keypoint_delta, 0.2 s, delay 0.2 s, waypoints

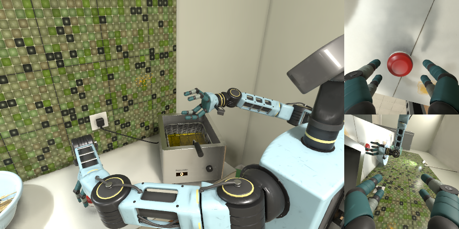R 61 378 806, -92 0 -38, 8 -98 -19, 78, tips 19 -47 131, 19 47 131, -19 47 131, -19 -47 131. L -304 652 606, 1 100 -1, 59 0 81, 85, tips 18 51 131, 19 -51 131, -19 -51 131, -19 51 131. Camera 726, 0 46 89, 100 1 0

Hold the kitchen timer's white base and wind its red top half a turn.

R500500500500504500501495499t500500501i500500500m500500500r500499500 L527411482505500503499500496t500501499i500500500m500499500r500500500
